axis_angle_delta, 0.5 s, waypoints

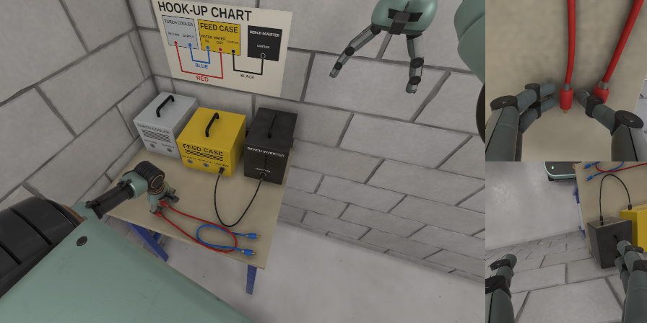R 622 2 1372, 0 0 -100, 0 100 0, 126, tips 0 -75 146, 12 74 147, -12 74 147. L 352 512 839, 8 15 -99, -100 -3 -8, 27, tips 0 22 145, 12 -22 147, -12 -22 147. Base. Camera 120 37 1604, 57 31 -76, 47 -88 0

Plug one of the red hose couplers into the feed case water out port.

right position: 0.1 0.2 -0.1; rotation: -0.42 0.91 0.04 0.1
left position: 0.0 0.1 -0.4; rotation: -0.16 -0.76 0.63 0.2; gripper: 1.9; thumb: 0.0 -0.3 0.1; index: 0.0 0.5 0.0; middle: 0.0 0.4 0.0
base: 0.0 0.0 0.0
